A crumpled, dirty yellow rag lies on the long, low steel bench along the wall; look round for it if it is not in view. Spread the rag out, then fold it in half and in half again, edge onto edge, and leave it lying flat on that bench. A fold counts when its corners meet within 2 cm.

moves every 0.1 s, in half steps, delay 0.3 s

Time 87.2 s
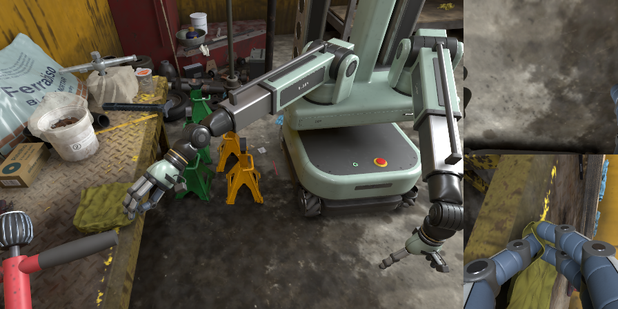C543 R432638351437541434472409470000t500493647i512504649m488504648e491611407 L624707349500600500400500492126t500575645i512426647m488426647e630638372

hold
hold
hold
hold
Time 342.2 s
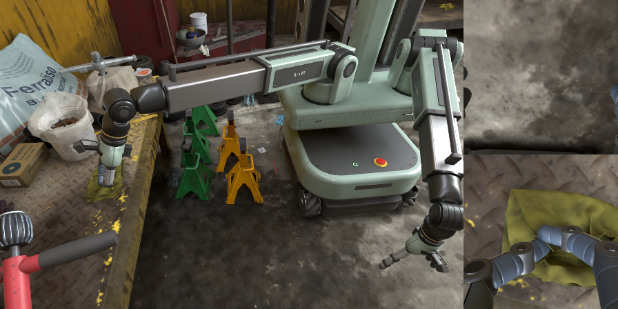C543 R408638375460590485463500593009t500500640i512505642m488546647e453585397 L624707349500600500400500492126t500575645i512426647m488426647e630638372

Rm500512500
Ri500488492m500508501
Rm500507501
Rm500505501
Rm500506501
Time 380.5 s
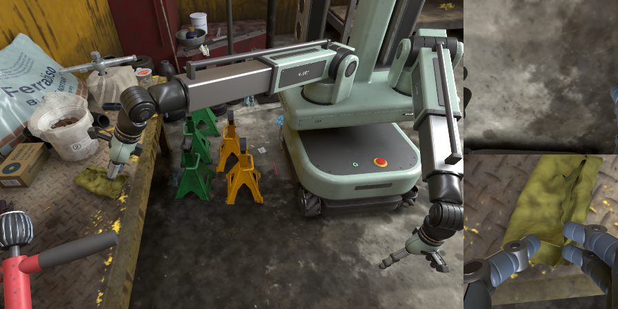C543 R413631376448585499499501600019t500491646i512528647m488527646e465582392 L624707349500600500400500492126t500575645i512426647m488426647e630638372

R493490477502508508500
R495494488
hold
hold
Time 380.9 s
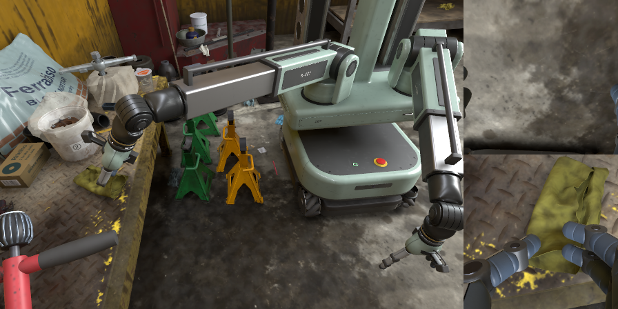C543 R411629371443582504507500600019t500491646i512528647m488527646e465582384 L624707349500600500400500492126t500575645i512426647m488426647e630638372

hold
R509500505491502492500
R514502508482502483500
R518502513475504476500
R520504514475504476500
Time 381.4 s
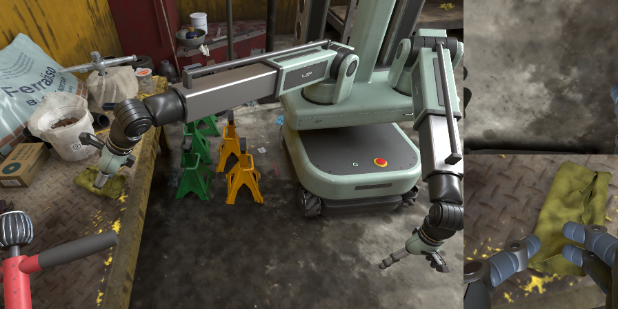C543 R410629370442581505509500600019t500491646i512528647m488527646e465582382 L624707349500600500400500492126t500575645i512426647m488426647e630638372

R516512512481502482500
R510522511
R506528506496500495500
R504528505
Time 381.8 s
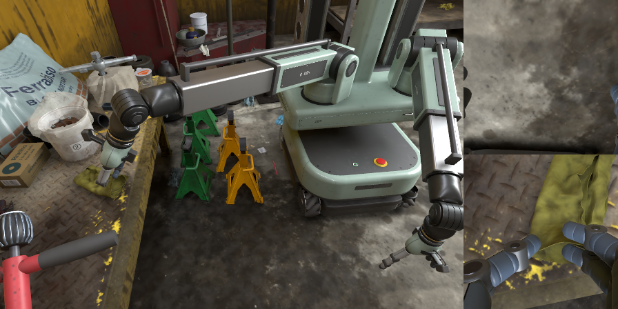C543 R413630371451587497512510599019t500491646i512528647m488527646e463580388 L624707349500600500400500492126t500575645i512426647m488426647e630638372

R502524504
R502518504
R503506506
R504494509
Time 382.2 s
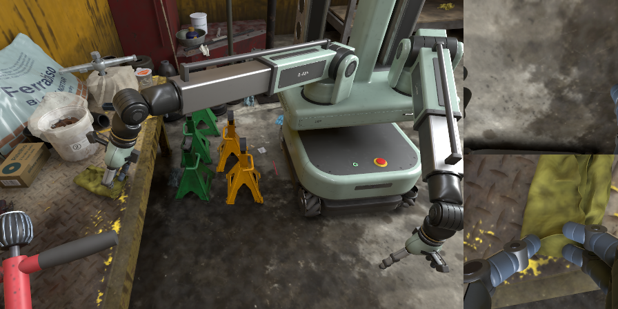C543 R414634372455589493512514598019t500491646i512528647m488527646e462583391 L624707349500600500400500492126t500575645i512426647m488426647e630638372

R506490513
R508494514
R507502511
R505506507
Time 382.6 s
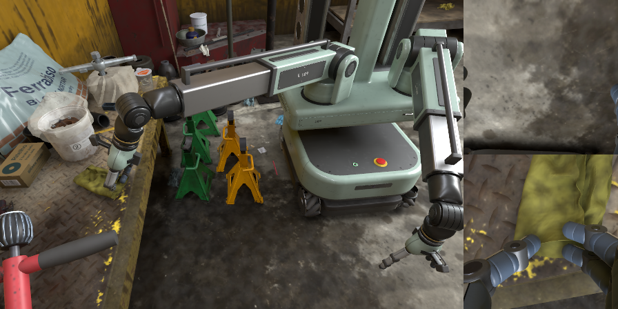C543 R415636373455589493512514598019t500491646i512528647m488527646e462585392 L624707349500600500400500492126t500575645i512426647m488426647e630638372

R503502506
R505494507
R506492510
R507494511
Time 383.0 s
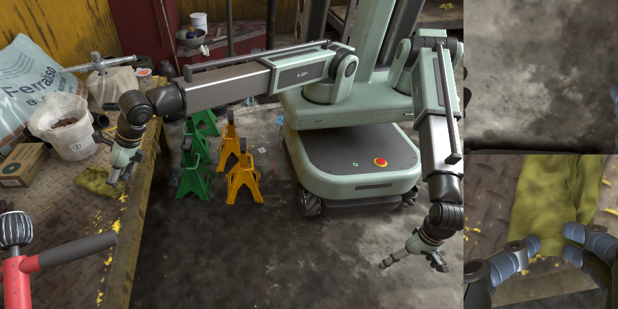C543 R416636375455589493512514598019t500491646i512528647m488527646e463585394 L624707349500600500400500492126t500575645i512426647m488426647e630638372

R506502510
R503506506
R501506503
R502504501
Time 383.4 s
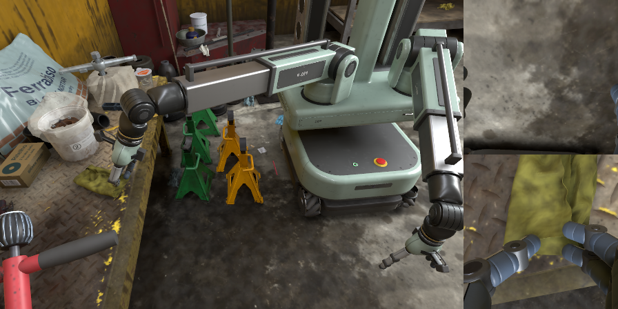C543 R416636377455589493513514598019t500491646i512528647m488527646e464585395 L624707349500600500400500492126t500575645i512426647m488426647e630638372

hold
Rm500502501
R501500498m500503502
Rm500504502
Rm500505503
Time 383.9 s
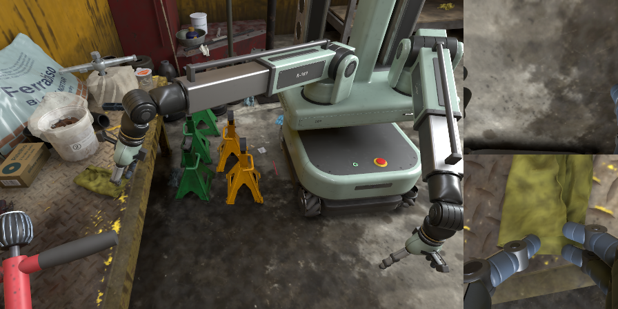C543 R417637377455589493512514598019t500491646i512528647m488527646e465586396 L624707349500600500400500492126t500575645i512426647m488426647e630638372

Rm500506502
hold
Rm500507501
Rm500507500
hold
Rm500507499
hold
R502496501m500505500
R502488501m500502501
R500478500m500499502
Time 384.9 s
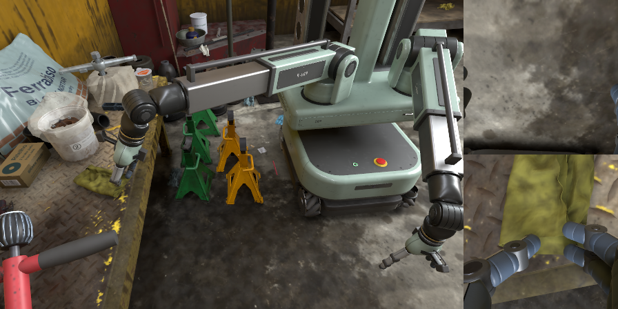C543 R417637377455589493512514598020t500491646i512528647m488530646e465586396 L624707349500600500400500492126t500575645i512426647m488426647e630638372

R500472500m500496501
R500472496503500502500
R498474487508500507500
R496476479510498511500
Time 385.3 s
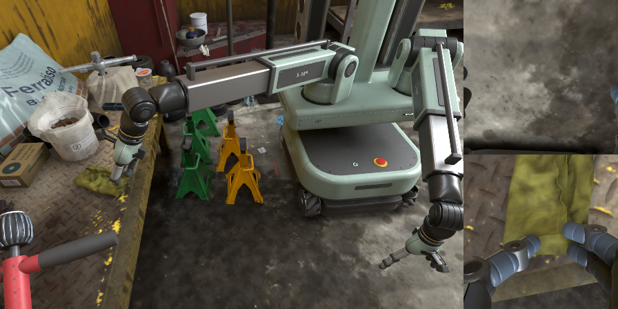C543 R417635377455589493513514598021t500491646i512528647m488532647e465585396 L624707349500600500400500492126t500575645i512426647m488426647e630638372

R495476476513498514500
R495476474513498514500
R495478474513498514500
R495478474514498513500
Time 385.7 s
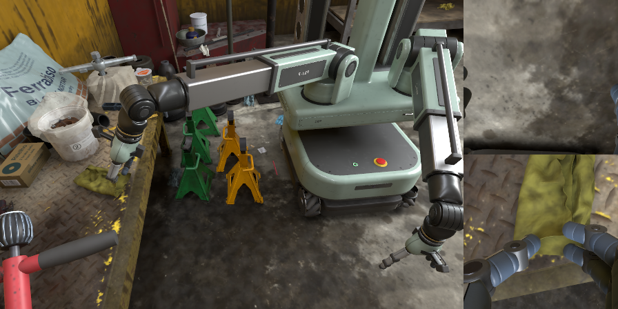C543 R416631375452588496512511599020t500491646i512528647m488529647e465582393 L624707349500600500400500492126t500575645i512426647m488426647e630638372

R496478475514498513500
R497480477512498512500
hold
hold
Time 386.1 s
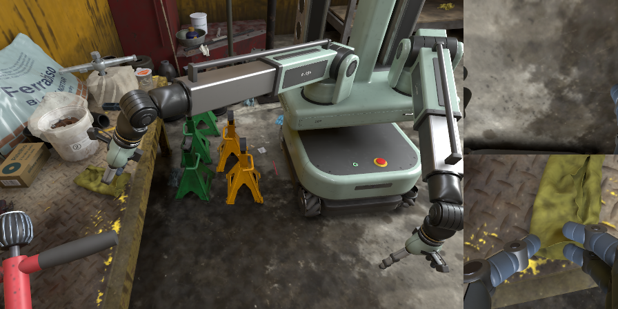C543 R415628371445584502510504599020t500491646i512528647m488529647e467581386 L624707349500600500400500492126t500575645i512426647m488426647e630638372

hold
hold
Rt500489500i500510500m500506499
Rt500486500i500519501
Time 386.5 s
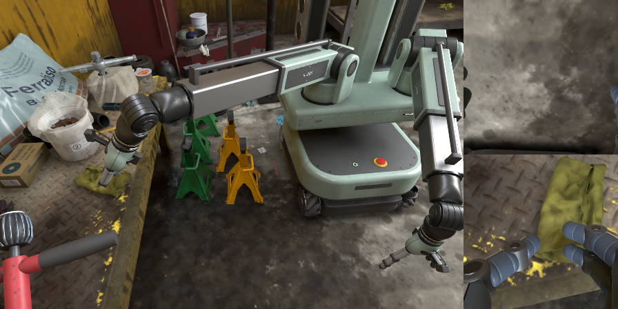C543 R414626369442581505509500600020t500491646i512528647m488529647e469580382 L624707349500600500400500492126t500575645i512426647m488426647e630638372

Rt500486500i500519501m500505500
Rt500484500i500519499
Rt500483500i500515499
Rt500484500
hold
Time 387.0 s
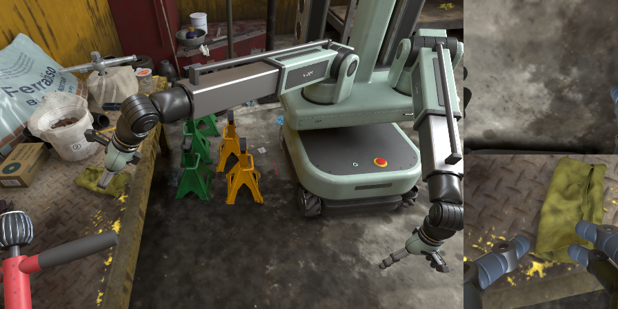C543 R414626369442581505509500600042t500479646i512543648m488534646e469580382 L624707349500600500400500492126t500575645i512426647m488426647e630638372

hold
hold
hold
R489502515502506501500
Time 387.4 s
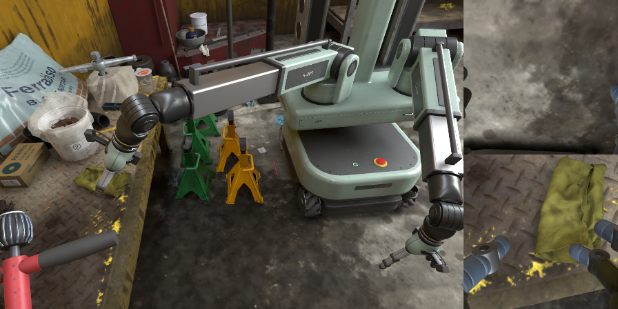C543 R414626369442581505509500600067t500461646i512557647m488534647e469580382 L624707349500600500400500492126t500575645i512426647m488426647e630638372

R477508528502510501500
R465512540502514501500
R462512541502514501500
R461512542503514502500
R461512542503516502500
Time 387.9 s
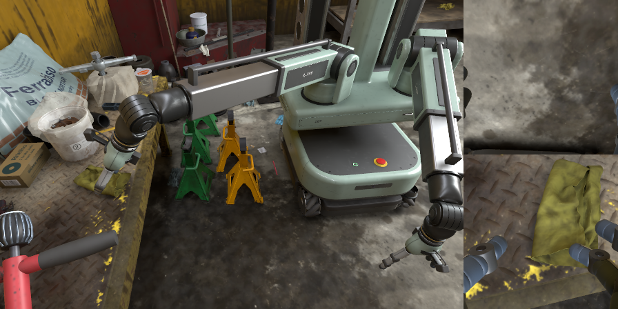C543 R413627371442581507512500599069t500460646i512557647m488534647e467581383 L624707349500600500400500492126t500575645i512426647m488426647e630638372

R461512542503516502500
R462514541502514501500
R474522529502510501500
R486528515
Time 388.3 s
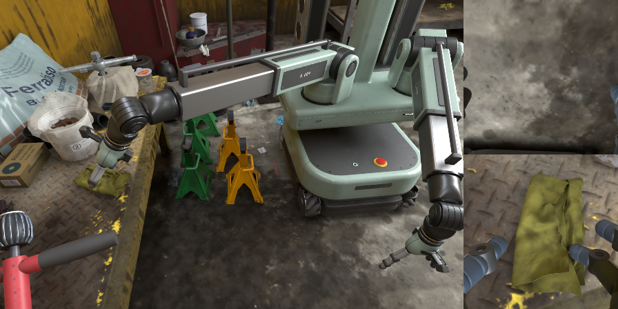C543 R406629378442581513520498598069t500460646i512557647m488534647e461583385 L624707349500600500400500492126t500575645i512426647m488426647e630638372

R497528505
R499524502
R502520501
R502514501
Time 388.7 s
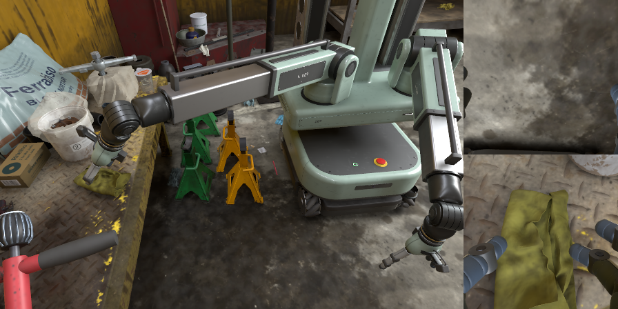C543 R401633383443580518526497596069t500460646i512557647m488534647e457587387 L624707349500600500400500492126t500575645i512426647m488426647e630638372

R502508501
hold
hold
hold
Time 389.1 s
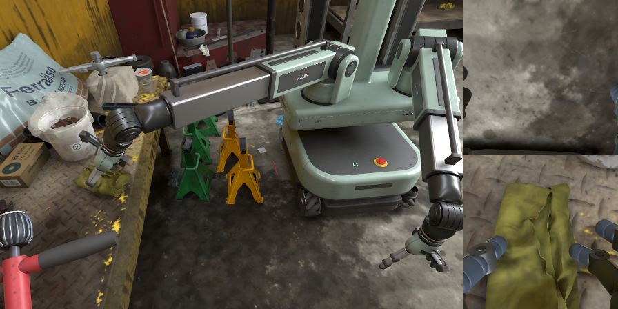C543 R401637384443580518526497596069t500460646i512557647m488534647e457590387 L624707349500600500400500492126t500575645i512426647m488426647e630638372

R501500498497500501500m500500499
R501500498492500502500
hold
hold
Rm500498501
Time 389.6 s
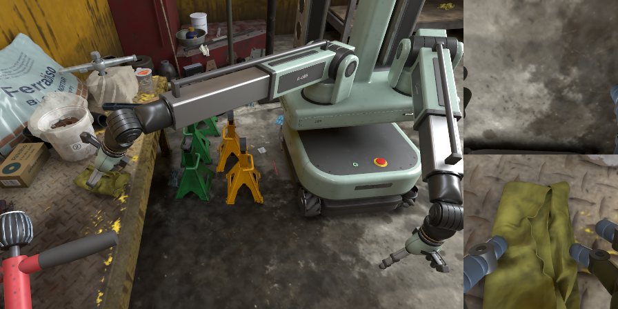C543 R401638384443580518526498596069t500460646i512557647m488535646e457591387 L624707349500600500400500492126t500575645i512426647m488426647e630638372

R500500500
Rm500496502
hold
Rt500518500m500500501
Rt500516501m500499499
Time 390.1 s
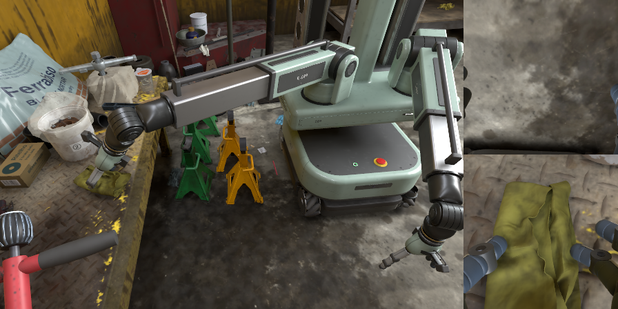C543 R401638384442580515526500596070t500460646i512557647m488535646e457591389 L624707349500600500400500492126t500575645i512426647m488426647e630638372

Rt500516501
Rt500516499m500498498
Rt500513499
Rm500497499
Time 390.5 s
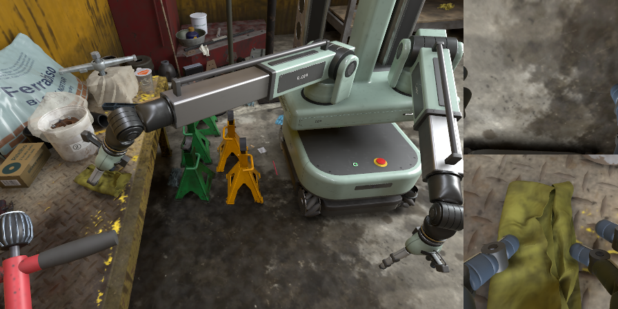C543 R401638384442580516526500596056t500473646i512557647m488535647e457591388 L624707349500600500400500492126t500575645i512426647m488426647e630638372

Rm500497501
Rm500498502
Rm500497503
Rm500498503
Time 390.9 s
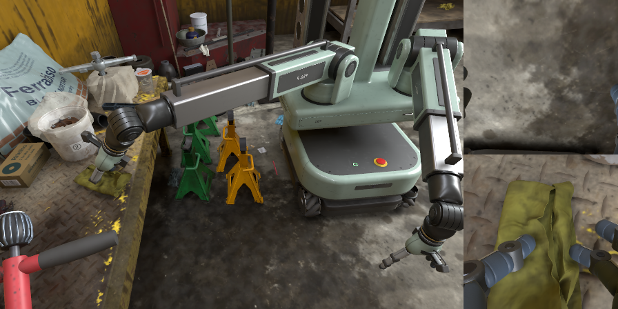C543 R401638384442580515526500596042t500487646i512557647m488534645e457591389 L624707349500600500400500492126t500575645i512426647m488426647e630638372

Rm500499502
Rm500500501
Rm500502500
Rm500503498
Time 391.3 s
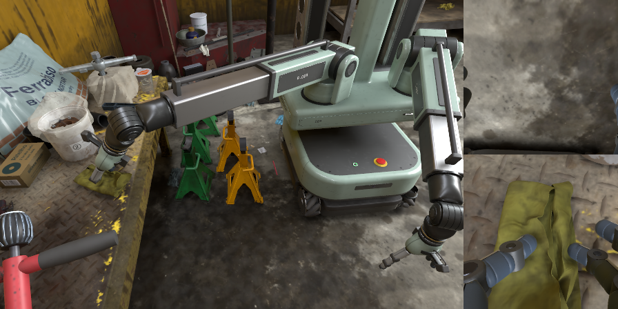C543 R401637384442580516526500596040t500488646i512557647m488533648e457591389 L624707349500600500400500492126t500575645i512426647m488426647e630638372

R497502501497500501500m500504497
R500496504486500501500m500506497
R500490507469500501500m500505498
R503486511461498500500m500504500
R501486510458498501500m500500502
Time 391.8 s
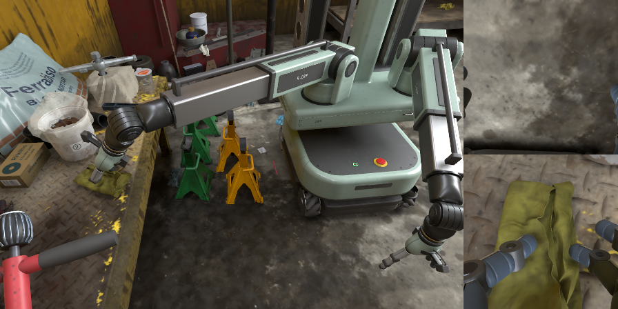C543 R401638383442580515526501596041t500488646i512557647m488535646e457591388 L624707349500600500400500492126t500575645i512426647m488426647e630638372

R500490507469498501500m500497503
R501494503481500501500m500493503
Rm500492503
Rm500491502
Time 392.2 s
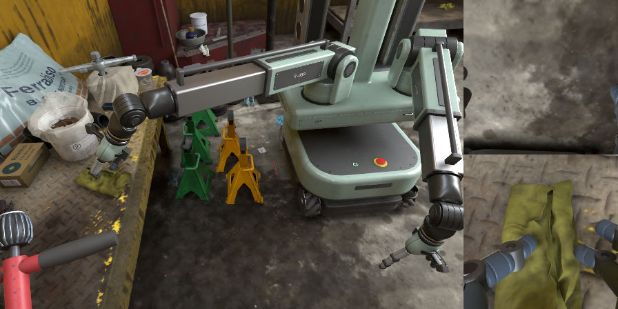C543 R401636385442581498526521594043t500488646i512557647m488538645e458589398 L624707349500600500400500492126t500575645i512426647m488426647e630638372

hold
Rm500498499
Rt500495500m500505498
Rt500486500m500508497
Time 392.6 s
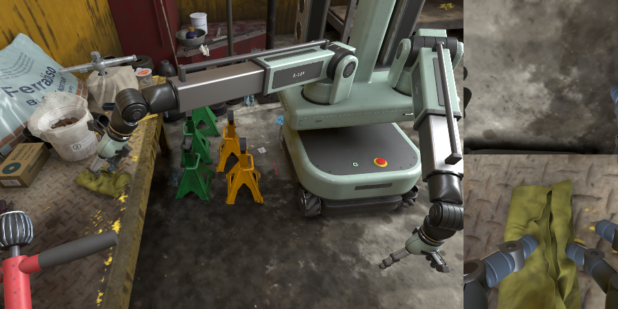C543 R401636385442581493526526593039t500488646i512557647m488530648e458588402 L624707349500600500400500492126t500575645i512426647m488426647e630638372

Rt500485500m500507497
Rt500484500m500508497
Rt500486500m500508499
Rm500502501
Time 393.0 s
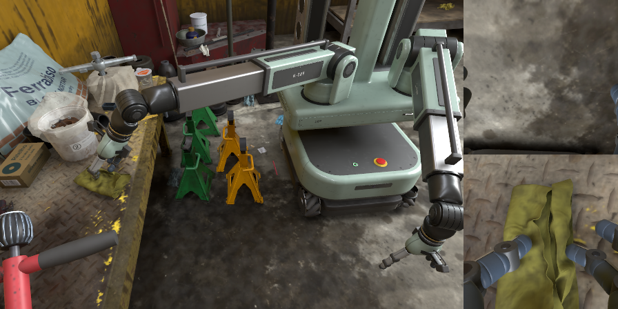C543 R401636385442581493526526593048t500480646i512557647m488532646e458589402 L624707349500600500400500492126t500575645i512426647m488426647e630638372

Rm500498503
Rm500493503
Rm500492503
Rm500492503
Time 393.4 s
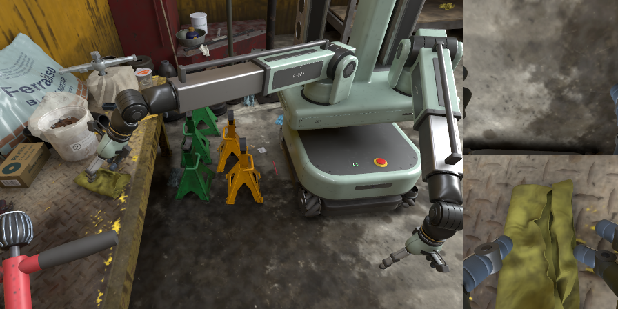C543 R401636385442581493526526593066t500464646i512557647m488538645e458589402 L624707349500600500400500492126t500575645i512426647m488426647e630638372

hold
Rm500500501
Rm500506499
Rm500508497
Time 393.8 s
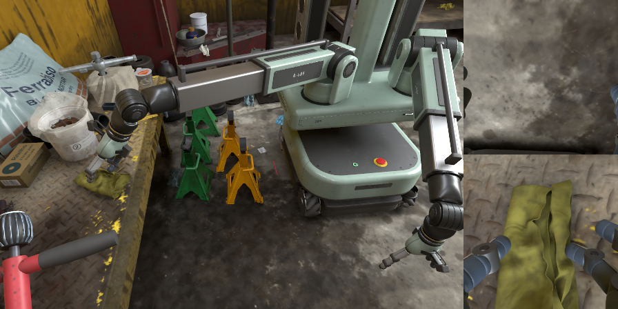C543 R401636385442581493526526593063t500463646i512557647m488530648e458588402 L624707349500600500400500492126t500575645i512426647m488426647e630638372

hold
Rm500507497
Rm500509498
Rm500508499
Rm500506501
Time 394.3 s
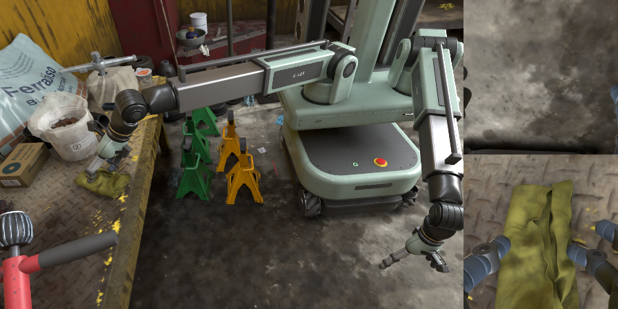C543 R401636385442581493526526593065t500463646i512557647m488533646e458589402 L624707349500600500400500492126t500575645i512426647m488426647e630638372

Rm500499503
R501500498509500501500m500493503
R499504495521500500500m500493503
R499508490531500499500m500492503
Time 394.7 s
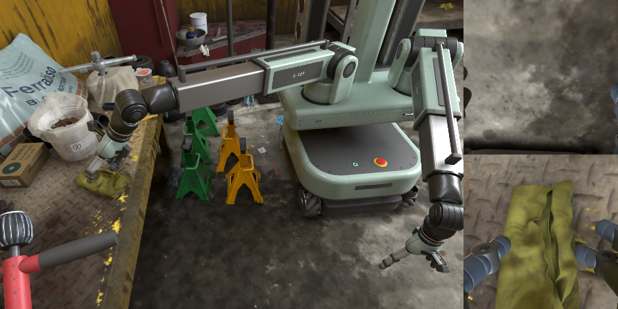C543 R401636385442581493526526593068t500463646i512557647m488539644e458589402 L624707349500600500400500492126t500575645i512426647m488426647e630638372

R499508490535502500500m500493502
R499508490535502500500m500496501
R500510493532500498500m500500499
R500508493523500500500m500505497
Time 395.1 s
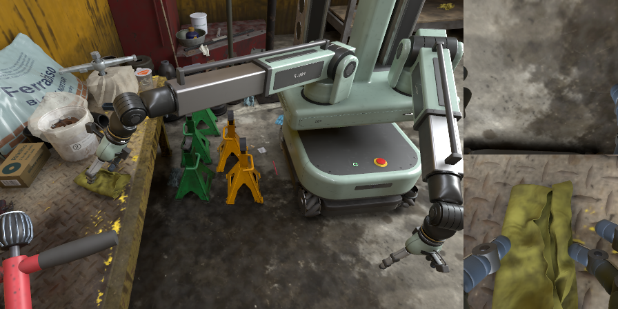C543 R401636384442581501526518595065t500463646i512557647m488533648e458589397 L624707349500600500400500492126t500575645i512426647m488426647e630638372

Rm500507497
Rm500507497
Rm500510498
Rm500506500
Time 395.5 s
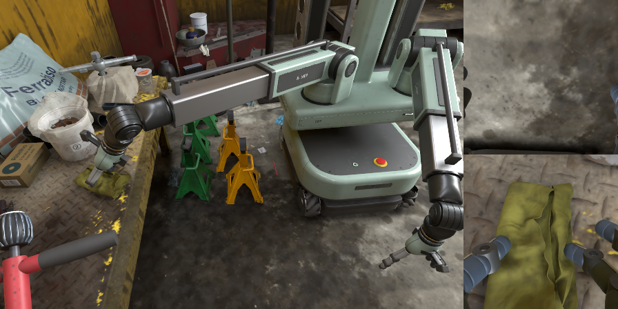C543 R401638383443580516526500596063t500463646i512557647m488530647e456590388 L624707349500600500400500492126t500575645i512426647m488426647e630638372

Rm500500502
Rt500513500m500496502
Rt500513502m500495501
Rt500513502m500492501
